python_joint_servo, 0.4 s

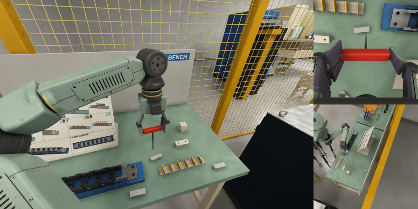R joints -47 116 61 115 53 102 -78, 554 -128 191, -1 1 -100, 3 100 1, 79. Torso joints 610. Base. Head -20 31. Camera 241 -31 502, 80 -29 -52, -34 -94 0
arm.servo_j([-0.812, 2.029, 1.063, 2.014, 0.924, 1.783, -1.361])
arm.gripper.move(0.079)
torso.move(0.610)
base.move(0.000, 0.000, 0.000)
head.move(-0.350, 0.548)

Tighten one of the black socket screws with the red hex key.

arm.servo_j([-1.026, 2.014, 1.001, 2.152, 0.876, 1.746, -2.044])
arm.gripper.move(0.070)
